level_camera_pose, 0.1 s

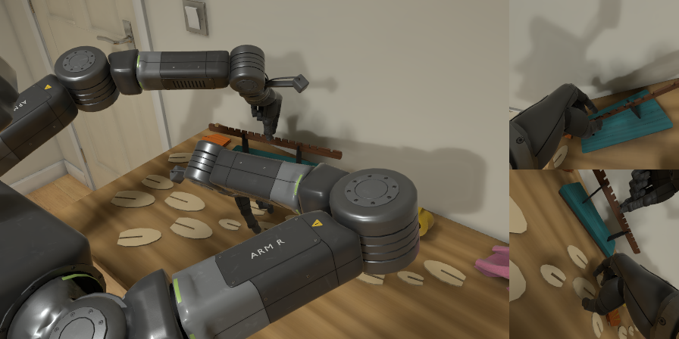R -2 572 616, 28 95 -13, 43 0 90, 32, tips 15 14 124, 15 79 125, 6 43 71, -10 41 63, -22 40 57. L 22 484 818, 0 100 -1, -31 -1 -95, 5, tips 15 -33 124, 16 -61 125, 7 -44 75, -10 -40 66, -21 -39 59. Base. Camera 604, -2 59 81, 100 4 0
R500643404528595487543500590032t500500500i500500500m500500500r500500500l500500500 L505621454500600499469499405005t500500500i500500500m500500500r500500500l500500500 B500500500

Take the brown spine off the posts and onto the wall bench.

R506633407516598492543500590024t500507500i500495500m500500503r500499504l501499503 L506624454500600500469500405000t500496500i501504500l499500500
